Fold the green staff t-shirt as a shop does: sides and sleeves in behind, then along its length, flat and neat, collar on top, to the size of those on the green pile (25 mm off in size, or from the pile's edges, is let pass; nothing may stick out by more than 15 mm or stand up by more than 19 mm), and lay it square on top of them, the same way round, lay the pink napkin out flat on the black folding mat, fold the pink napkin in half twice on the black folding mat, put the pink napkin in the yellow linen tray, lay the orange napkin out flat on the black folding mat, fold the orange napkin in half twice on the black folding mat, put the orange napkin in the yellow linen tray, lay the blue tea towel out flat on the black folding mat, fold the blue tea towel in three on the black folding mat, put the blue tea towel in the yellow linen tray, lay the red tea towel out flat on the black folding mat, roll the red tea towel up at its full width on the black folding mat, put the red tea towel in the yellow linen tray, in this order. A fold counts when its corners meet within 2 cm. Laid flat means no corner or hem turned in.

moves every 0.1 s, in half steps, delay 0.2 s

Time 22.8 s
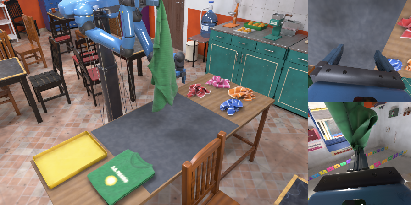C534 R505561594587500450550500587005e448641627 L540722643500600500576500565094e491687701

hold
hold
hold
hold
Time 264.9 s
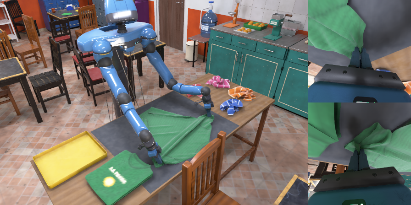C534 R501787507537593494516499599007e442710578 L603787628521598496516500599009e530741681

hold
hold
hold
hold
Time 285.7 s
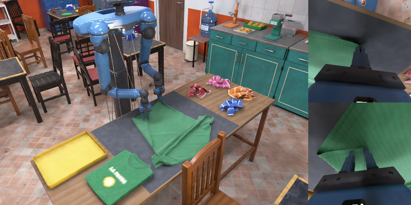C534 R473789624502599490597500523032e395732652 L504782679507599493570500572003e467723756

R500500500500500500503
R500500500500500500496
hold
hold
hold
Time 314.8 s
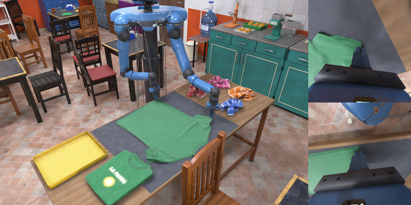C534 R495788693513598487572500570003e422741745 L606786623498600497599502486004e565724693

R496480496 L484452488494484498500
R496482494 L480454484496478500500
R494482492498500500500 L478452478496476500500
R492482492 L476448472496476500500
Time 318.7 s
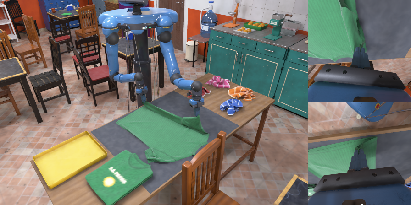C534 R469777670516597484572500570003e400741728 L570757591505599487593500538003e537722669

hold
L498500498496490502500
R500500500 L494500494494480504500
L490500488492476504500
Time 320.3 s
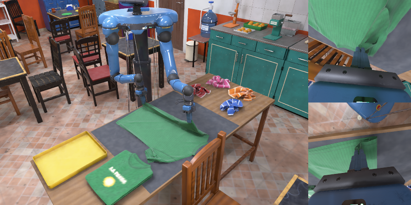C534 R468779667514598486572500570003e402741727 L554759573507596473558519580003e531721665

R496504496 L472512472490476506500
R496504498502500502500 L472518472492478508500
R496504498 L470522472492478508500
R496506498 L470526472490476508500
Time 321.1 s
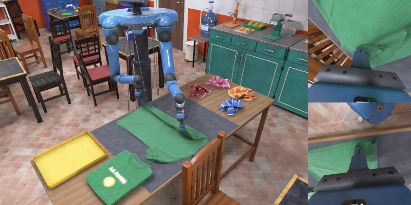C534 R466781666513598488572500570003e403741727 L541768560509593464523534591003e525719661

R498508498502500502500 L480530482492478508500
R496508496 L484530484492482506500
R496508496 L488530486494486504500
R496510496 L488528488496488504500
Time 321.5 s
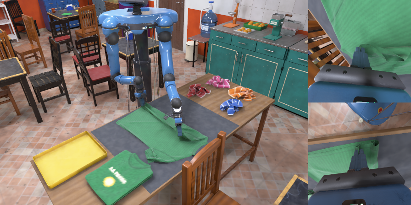C534 R465783665511599489572500570003e403741727 L536775556510591460505540591003e522717659

R498510496 L486528490496490504500
R498508498502500502500 L490524492494490504500
R498506500 L494516494494490504500
L498508498498494504500
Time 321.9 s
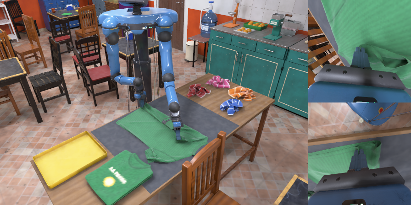C534 R465786664511599489572499570003e403741727 L534781553511590458496543590003e521715657

hold
hold
hold
hold
hold
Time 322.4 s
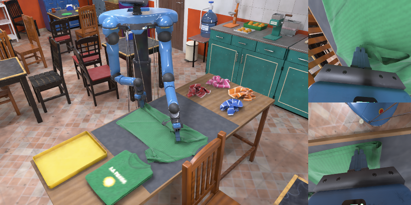C534 R465786664510599490572500570003e404741726 L533783553511589457492544589003e521715656

R502498502 L502500500
hold
L502498502
R500500500
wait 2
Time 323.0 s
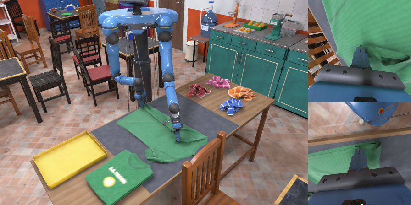C534 R465786664510599490572500570003e404741726 L533783553511589457492544589003e521715656

R500500500
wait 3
R496500496504500496500 L498502498
R492500492508500492500 L494504494
R488500488508500492500 L492504494
R486500484508500492500 L490506494
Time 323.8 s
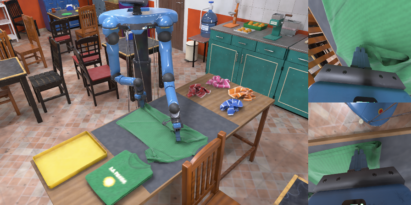C534 R465786664511599491572498570003e404741726 L533783553511589456492544589003e521715656

R484502482508500492500 L490510494
R486502484508500492500 L490508492
R488504486506500492500 L490508494
R488508488506500492500 L490510496
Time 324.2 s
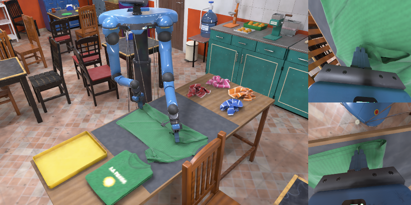C534 R462786660518598498571489569003e405741726 L531785551511589457492544589003e520713654

R492508490506500494500 L492508498
R494506492506500494500 L496506496
L498504498
hold
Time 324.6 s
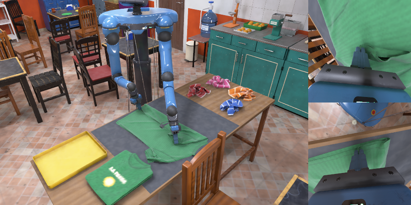C534 R459788658523597503570481569003e406741725 L529787550511589456492544589003e519710652

hold
hold
hold
hold
R500500500500500500514 L500500500500500500514
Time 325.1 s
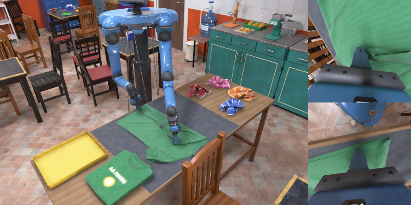C534 R459788657525597504570479568003e407741725 L529787550511589457492544589003e519709651

R500500500500500500506 L500500500500500500506
hold
hold
hold
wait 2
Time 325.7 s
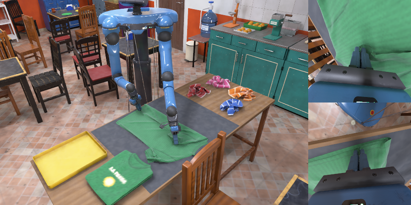C534 R459788657525597504570479568007e407741725 L529787550511589457492544589008e519709651

hold
R500500500500500500507 L500498500500500500507
hold
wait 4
R500500500500500500508 L500500502500500500508
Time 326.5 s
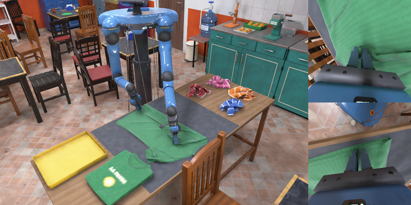C534 R459788657525597504570479568014e407741725 L529787550511589457492544589015e519709651

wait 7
L500500500
hold
hold
hold
hold
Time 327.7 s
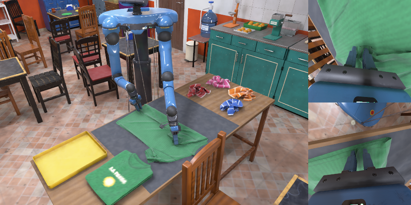C534 R459788657525597504570479568022e407741725 L529787550511589457492544589023e519709651

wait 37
R496484496498500504500 L498482496
R488454488492500508500 L496452488
R484442482490500508500 L492438488502504496500
R482454482492500506500 L488448494504514488500
R478464478494500502504 L484460500506522484503
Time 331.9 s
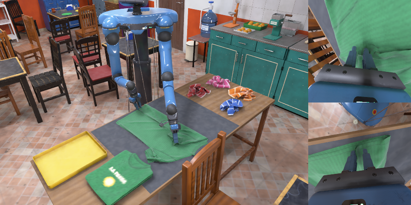C534 R457782655522598500571484569022e407741724 L529781548511589457493544589023e519710651

R476468474496500502500 L482464506508524482500
R476470472496502502500 L478466510508524482500
R476472470496500502500 L478468512508524484500
R474474470494500500504 L476468516508522484507
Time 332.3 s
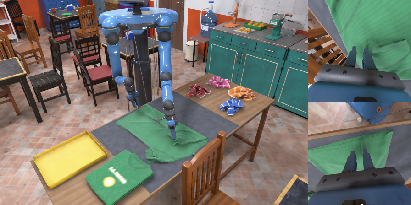C534 R452774650520598496571489569022e408741721 L525772549515590459512540591023e516711652

R475476468494500500500 L472470520508522482500
R475478468496500502500 L470472520508524482500
R472478470496500502500 L468472517508524484500
R472480470494500502504 L470474520508524484503
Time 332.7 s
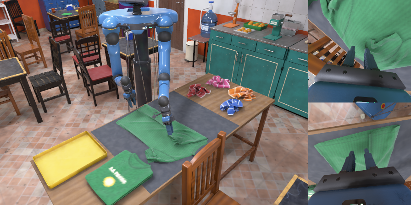C534 R447768643519598492571491570030e410741718 L519765552520590461533531589030e512713655

R476484470494500502500 L472476522508524482500
R478486472494502500500 L474478522508522482500
R480486476496502500500 L476484520508522482500
R484488480496500502506 L480486516508524484505
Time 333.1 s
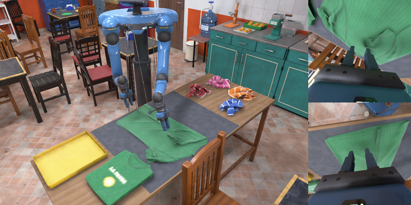C534 R441764636518598489571495570034e411741713 L512759557525589462553520582033e508716657

R486490482494500502500 L484488514508524484500
R488492486494500502500 L488490510508524482500
R492494490494500500500 L494494508508522482500
R494498494496500500500 L498496506506518488500
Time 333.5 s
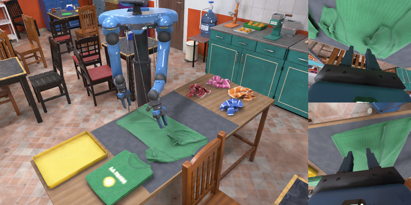C534 R437762632518597485572498570040e411741710 L508756560529588463569508572038e505717660

L498498502502508494500
L500500500
hold
hold
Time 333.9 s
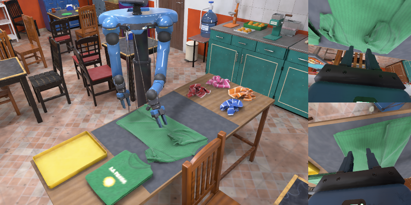C534 R436761631518597483572499570040e411741710 L508755561533587462576500565038e504718660

B500499502
B500495507
B500489514
B500483521
B501477528
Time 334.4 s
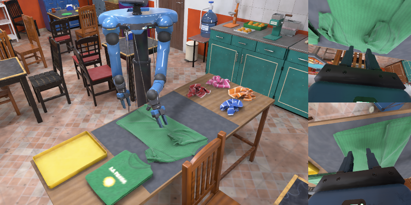C534 R437762630518597483571500571040e410741710 L509756561533587463575500566038e504718661

B501472535
B502467541
B502462547
B503457553
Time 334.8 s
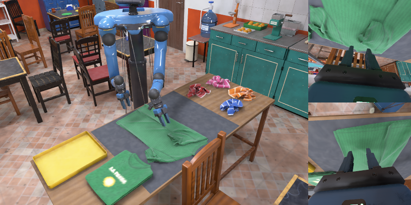C534 R436761628519597485565500576040e403741705 L514756566536587466570500572038e501718664

B503453559
B504449564
B504445567
B504442572
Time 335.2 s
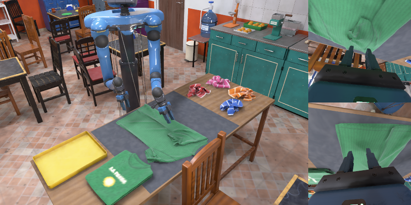C534 R436761624521597488552500586040e391741695 L523756575541587472557500582038e494718670

B505440575
B506439577
B506437579
B505436580
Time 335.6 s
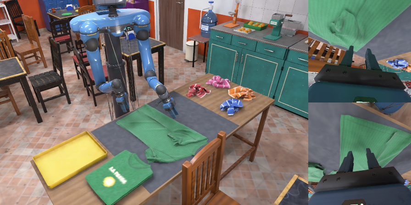C534 R437761619523597493532500595040e378741678 L532755590546587481538500593038e484718676

B506435581
B506435581
B506436580
B505437579
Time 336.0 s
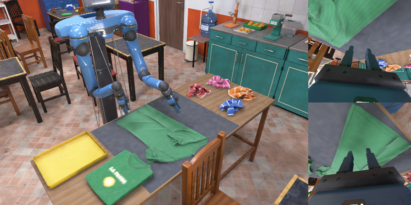C534 R440761613524597499507499600040e367741655 L539755608549587493514500599038e471718680

R502500500 B505438577
B505441574
B505443571
B504447567
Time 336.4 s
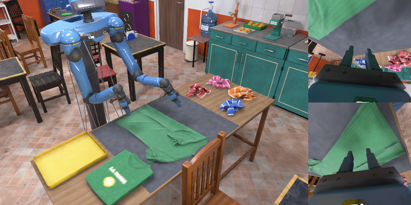C534 R443761607524597505483499599040e363741632 L541755627549587505490500599038e457718680

B503450563
B503454557
B503458552
B502463547
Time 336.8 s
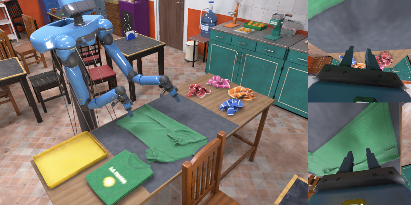C534 R448761604523597510463499593040e364741611 L539755643547587516469500595038e446718678

B501468540
B501474533
B501479527
L500500502 B501484520
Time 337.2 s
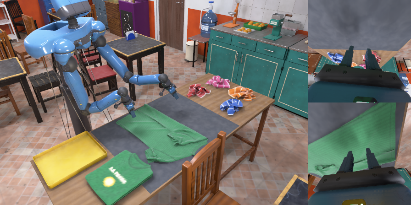C534 R451762602521597513450499586040e367741597 L536756654544587522456500590038e439718675

B500490512
hold
hold
hold
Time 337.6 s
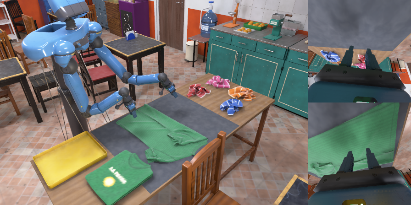C534 R453762601520597514444499583040e370741591 L534756659543587525450500587038e436718673

hold
hold
hold
R500504498 L500502498
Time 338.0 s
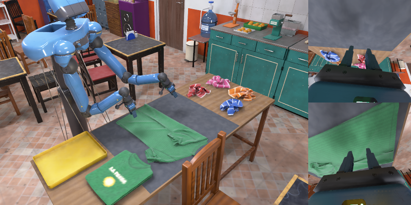C534 R453761602520597514444500583040e369741591 L534756660543587525450500587038e436718674

R500516500e500516500 L500516500e500516500
R498532502e500534500 L500532502e500534500
R500540502e500542500 L500542502e500544500
R502538500e502540500 L500540500e500542500
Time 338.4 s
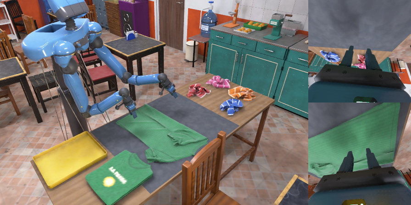C534 R453763601520597514444499583040e369742591 L534757659543587525450500587038e436719673

R500532500e502536500 L500532500e500536500
R498516500e500520500 L500516500e500520500
L498502500
L498498500
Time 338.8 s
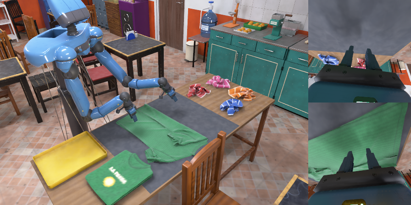C534 R453772602520597514444499583040e369751591 L534766659543587525450500587038e436728674

hold
hold
R502500492500506500500 L492500496500508502500
R504500486500512500500 L482500492498516506500
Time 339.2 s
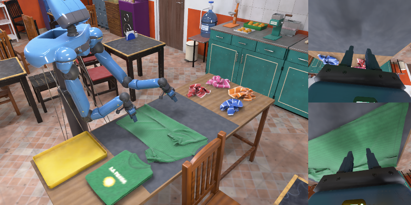C534 R453772602520597514444499583040e369751591 L534766659543587525450500587038e436729674

R508498476500514502500 L468502487498520508500
R513496466498512502500 L456502485498520506500
R517494456498512500500 L442504483498520506500
R521494446500514500500 L432504479498520506500
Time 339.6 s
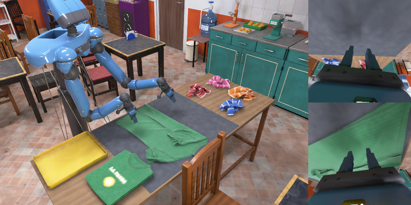C534 R454772599520597513450499587040e370751590 L530766658542589520459499591038e433731675

R525496438500514502500 L422504475500518508500
R527496434498514502500 L416504473500518508500
R529494430498514500500 L411504469498520508500
R529492428498512500500 L405504466498520508500
